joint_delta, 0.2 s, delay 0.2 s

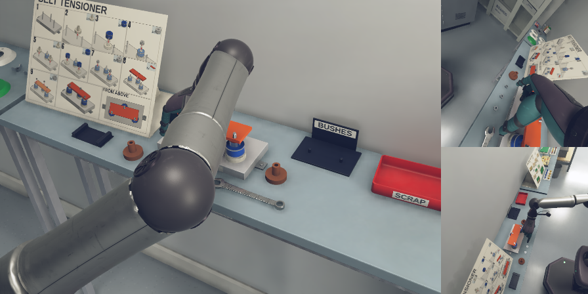R joints 57 53 79 82 -16 76 -77, 527 -9 997, 0 0 -100, -1 100 0, 72, tips 15 -12 123, 15 106 124, 6 44 75, -10 40 66, -21 39 60. Torso joints 606. Base. Camera -100 -523 1641, 64 43 -64, 52 -85 -6

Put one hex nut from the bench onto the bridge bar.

R499523479526484463487471t500521495i499479494m500500499r500500500l500500500 B500500500
